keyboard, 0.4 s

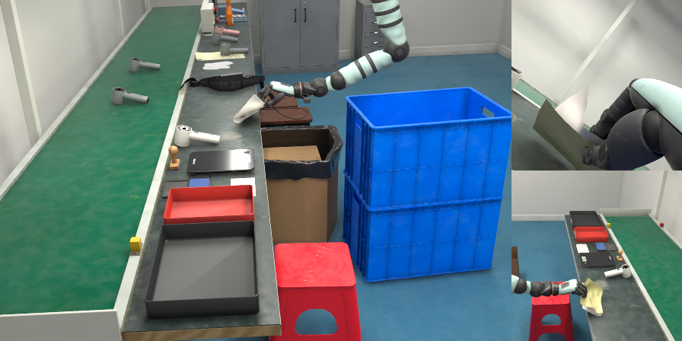R -4 723 2193, -75 66 -2, -66 -75 -2, 0, tips 15 37 125, 21 51 126, 5 50 125, -11 48 122, -28 48 109. Base. Camera 792, -2 42 91, 100 4 0

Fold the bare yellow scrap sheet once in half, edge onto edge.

> r32
